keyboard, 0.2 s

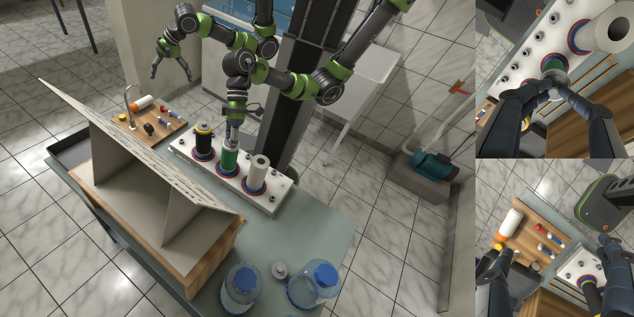R -207 548 880, 0 100 0, 99 0 12, 126, tips 0 -75 145, 12 74 146, -12 74 146. L 48 550 553, 0 100 0, 7 0 -100, 12, tips 0 15 146, 12 -13 146, -12 -15 147. Base. Camera 750, 9 76 65, 99 -12 0

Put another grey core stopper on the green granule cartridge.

L> z17 thumb 0 9 0 index 0 -11 0 middle 0 -9 0
